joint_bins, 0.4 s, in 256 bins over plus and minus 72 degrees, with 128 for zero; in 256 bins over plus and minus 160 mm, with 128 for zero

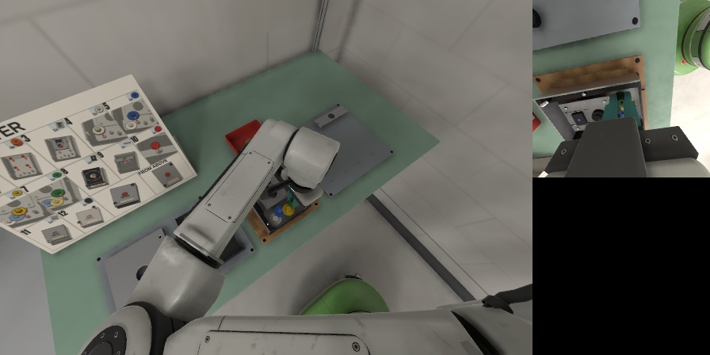R joints -68 69 112 129 -60 -87 25, 595 -7 38, 0 0 -100, -100 1 0, 13. Torso joints 512. Base. Head -34 64. Camera 493 160 543, 36 -25 -90, -57 -82 0

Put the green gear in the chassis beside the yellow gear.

128 128 128 128 128 128 128 22 128 128 128 128 128 128
